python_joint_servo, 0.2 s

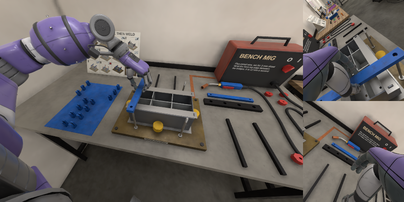R joints 108 67 -48 117 81 -88 30, 491 -249 255, -1 0 -100, 96 29 -1, 63, tips 15 7 124, 23 86 126, 6 86 125, -10 40 66. L joints 108 79 -68 111 115 -71 -40, 441 264 164, 0 0 -100, -34 94 0, 20, tips 15 -30 125, 24 -65 126, 5 -65 125, -10 -43 56. Torso joints 376. Base. Camera 172 42 435, 60 36 -71, 52 -85 0
right.servo_j([1.881, 1.164, -0.832, 2.049, 1.406, -1.538, 0.517])
right.gripper.move(0.063)
right.move_thumb(0.015, 0.007, 0.124)
right.move_index(0.023, 0.086, 0.126)
right.move_middle(0.006, 0.086, 0.125)
right.move_ring(-0.010, 0.040, 0.066)
left.servo_j([1.890, 1.374, -1.194, 1.941, 1.999, -1.235, -0.696])
left.gripper.move(0.020)
left.move_thumb(0.015, -0.030, 0.125)
left.move_index(0.024, -0.065, 0.126)
left.move_middle(0.005, -0.065, 0.125)
left.move_ring(-0.010, -0.043, 0.056)
torso.move(0.376)
base.move(0.000, 0.000, 0.000)

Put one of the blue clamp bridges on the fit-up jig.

right.servo_j([1.881, 1.165, -0.832, 2.050, 1.407, -1.537, 0.517])
left.servo_j([1.882, 1.376, -1.195, 1.943, 1.996, -1.227, -0.700])
left.gripper.move(0.005)
left.move_thumb(0.017, -0.052, 0.118)
left.move_index(0.022, -0.054, 0.122)
left.move_middle(0.005, -0.055, 0.120)
